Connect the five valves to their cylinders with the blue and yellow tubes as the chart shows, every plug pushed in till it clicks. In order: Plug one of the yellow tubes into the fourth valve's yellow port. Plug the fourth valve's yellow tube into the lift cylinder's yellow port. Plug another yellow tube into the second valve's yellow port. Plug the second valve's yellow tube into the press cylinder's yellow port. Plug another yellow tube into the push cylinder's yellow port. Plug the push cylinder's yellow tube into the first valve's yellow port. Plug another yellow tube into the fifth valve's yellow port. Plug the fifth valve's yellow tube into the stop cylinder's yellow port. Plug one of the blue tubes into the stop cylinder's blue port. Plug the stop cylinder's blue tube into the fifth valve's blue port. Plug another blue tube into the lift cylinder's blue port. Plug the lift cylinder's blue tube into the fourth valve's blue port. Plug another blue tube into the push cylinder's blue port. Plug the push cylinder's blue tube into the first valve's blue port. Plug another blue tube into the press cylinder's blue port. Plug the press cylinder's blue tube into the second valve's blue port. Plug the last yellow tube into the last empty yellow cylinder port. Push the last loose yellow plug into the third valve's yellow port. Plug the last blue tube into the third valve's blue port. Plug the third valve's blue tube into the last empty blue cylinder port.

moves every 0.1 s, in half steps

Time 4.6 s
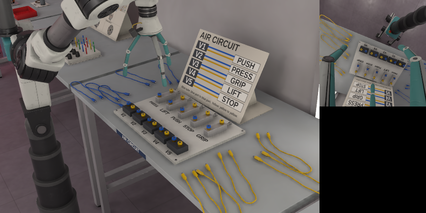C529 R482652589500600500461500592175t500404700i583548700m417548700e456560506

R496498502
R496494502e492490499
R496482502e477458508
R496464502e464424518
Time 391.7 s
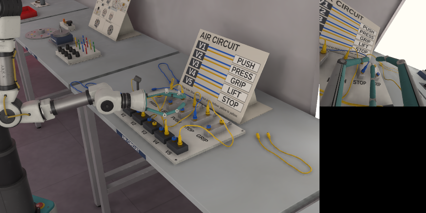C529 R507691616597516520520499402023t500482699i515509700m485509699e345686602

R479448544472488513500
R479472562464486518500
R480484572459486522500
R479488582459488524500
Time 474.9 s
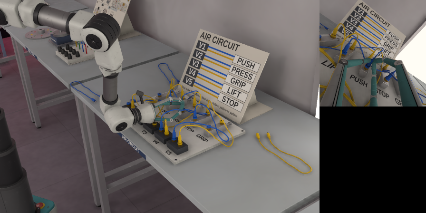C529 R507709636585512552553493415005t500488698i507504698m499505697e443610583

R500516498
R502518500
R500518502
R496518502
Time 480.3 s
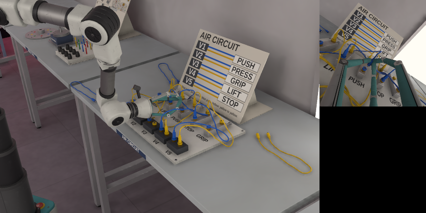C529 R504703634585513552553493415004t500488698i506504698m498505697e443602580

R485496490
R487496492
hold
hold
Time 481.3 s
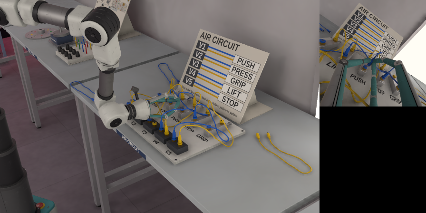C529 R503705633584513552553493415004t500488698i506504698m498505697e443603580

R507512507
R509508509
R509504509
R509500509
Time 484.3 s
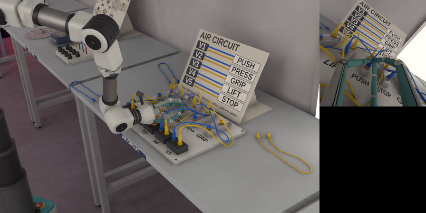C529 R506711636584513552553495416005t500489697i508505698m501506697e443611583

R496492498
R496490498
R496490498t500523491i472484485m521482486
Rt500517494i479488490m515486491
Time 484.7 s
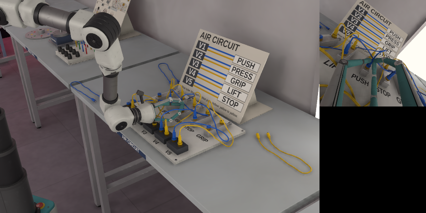C529 R506710636584515552553495416004t500489697i507505698m500506697e443609582

Rt500512497i486492494m509489495
Rt500507499i493495497m502493498
Rt500506499i495497498m500495499
R498494500t500507498i494496498m502494498
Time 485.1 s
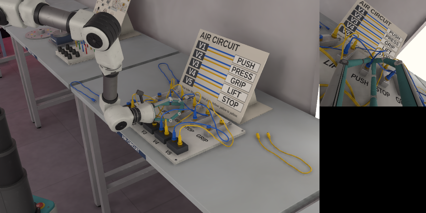C529 R506710636584514552553494416005t500487699i507504698m497505698e443608582

Rt500506498i495497498m502495498
Rt500502499i501500500m496498500
Rt500496500i507504501m490502501
Rt500495501i509505502m488504502
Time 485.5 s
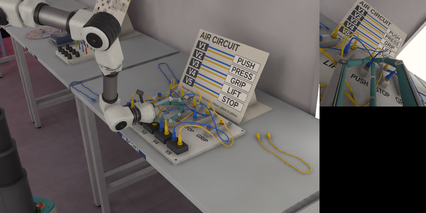C529 R506710636584514552553494416013t500485699i510506698m491506698e443608582

Rt500495501i508504502m489504502
Rm495502501
R491496495t500499500i501500500m499500500
R477492487
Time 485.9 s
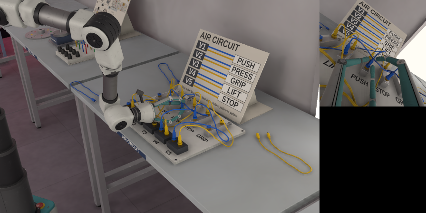C529 R506710635584514552553494416024t500481700i516509700m484509700e443608582

R464478480t500501500
R453456473
R453424471
R459392473
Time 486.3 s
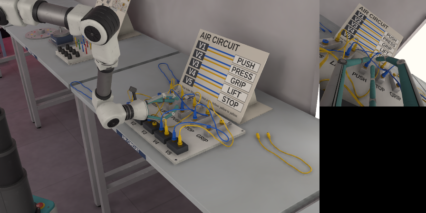C529 R499702631584515552553494415024t500482700i516509700m484509700e443602579

R468382482498494500500
R475396489496486500500e480396462
R480428498492474501500e481414472
R486458502488464503500
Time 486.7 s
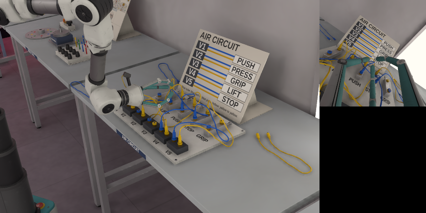C529 R495687630579517558560492420024t500482700i516509700m484509700e440584574

R489480505484458502500
R493490509480454502500
R493494509480452502500
R493492511480452500500
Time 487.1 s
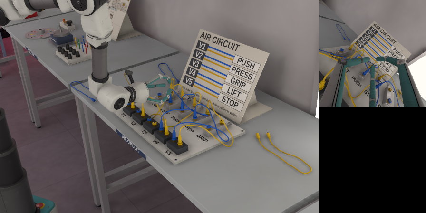C529 R493686633562525574578486439024t500482700i516509700m484509700e438576572

R491494511480452500500
R492494513480452498500
R492494515480452498500
R492494515482452496500
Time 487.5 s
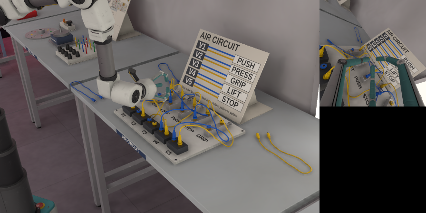C529 R491686636541533585591479464024t500482700i516509700m484509700e438571573

R492492515482452496500
R490494517483452494500
R490494519483452492500
R490494521483452492500
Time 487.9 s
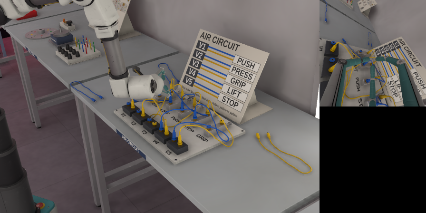C529 R488685639518541589596474492024t500482700i516509700m484509700e438570574

R492492521483452490500
R490494521485452490500
R489494523485452488500
R487494525487452489500
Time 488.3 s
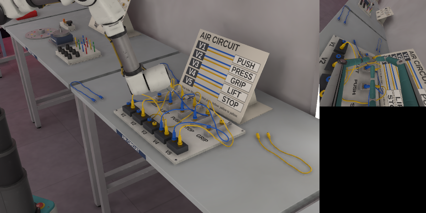C529 R486685642497548588593469521024t500482700i516509700m484509700e439570576

R489494525487452489500
R487494525487452487500
R487492527489452487500
R487492527489452487500
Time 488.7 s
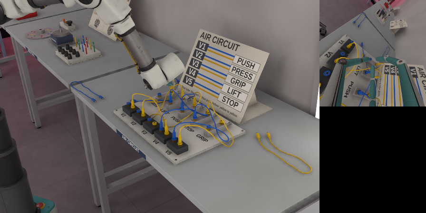C529 R483685646477555580581465547024t500482700i516509700m484509700e441572578

R487494527491452487500
R485494527492452485500
R485494528492452485500
R483494528494450485500
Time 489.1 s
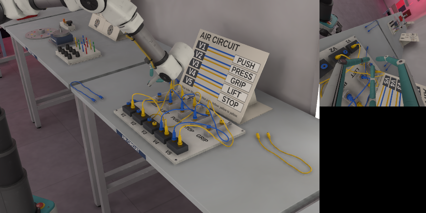C529 R480685650461561569562462568024t500482700i516509700m484509700e442576580

R483496528494452485500
R483496528496452483500
R483494528496452483500
R481494530498452484500
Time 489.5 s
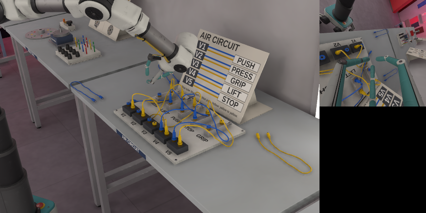C529 R477685654450567555538459583024t500482700i516509700m484509700e444583581

R481494528498452484500
R481496528498452484500
R481496528498452484500
R479496528500452484500
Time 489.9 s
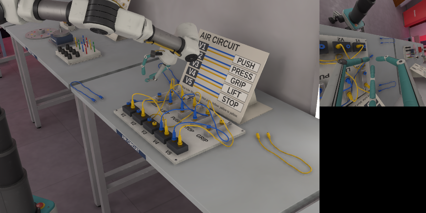C529 R474686658443572540510458590024t500482700i516509700m484509700e445596582

R479498528500452484500
R477498528500450484500
R477498530502450484500
R477496530502450484500
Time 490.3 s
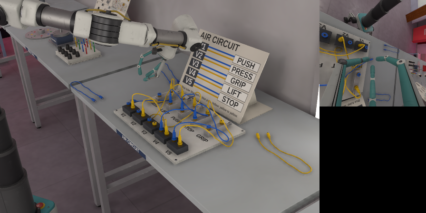C529 R471686661441576526485458589024t500482700i516509700m484509700e445608587

R477498530502450484500
R477498530504450484500
R477500528504452484500
R477500528506452485500
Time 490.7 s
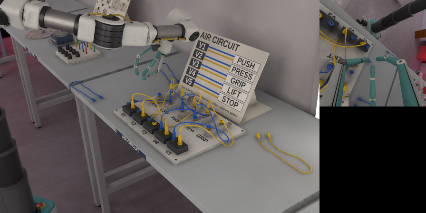C529 R468687666443581509454459579024t500482700i516509700m484509700e447613595

R477500526506452485500
R475500527508450485500
R475500525508452485500
R477502526508452487500
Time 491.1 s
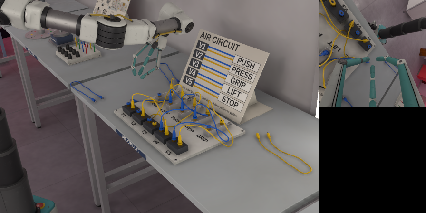C529 R465688670449586498431461561024t500482700i516509700m484509700e447615600

R477502524508452487500
R477502524509452487500
R477504524509452487500
R477504522511452487500
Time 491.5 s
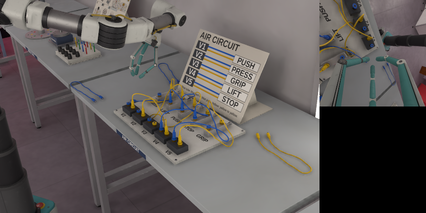C529 R462689673457590489415464538024t500482700i516509700m484509700e448617604

R477504522511452487500
R478506520511452487500
R478506520513452487500
R478508518513452489500
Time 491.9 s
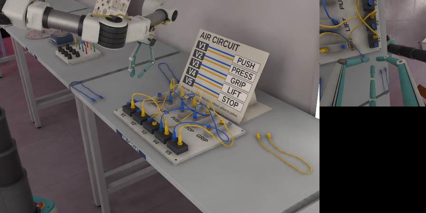C529 R460691676466593485407468515024t500482700i516509700m484509700e448617605

R480508518515452490500
R480508516515452490500
R482508516515452490500
R483508512515452492500
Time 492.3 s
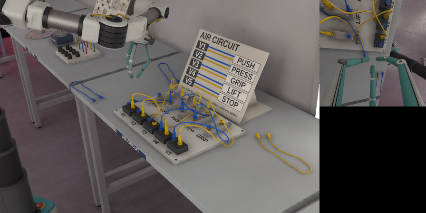C529 R458693679477596485405474482024t500482700i516509700m484509700e448617605

R483510512517452492500
R483512510517452492500
R483512510519454494500
R485512508519454494500
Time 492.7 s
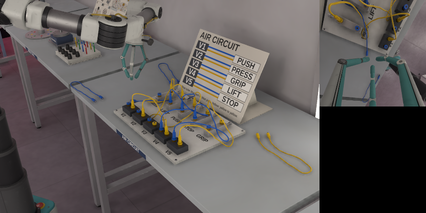C529 R456695681484598489413481455024t500482700i516509700m484509700e448616603

R487510507517462496500
R491506505510476497500
hold
hold
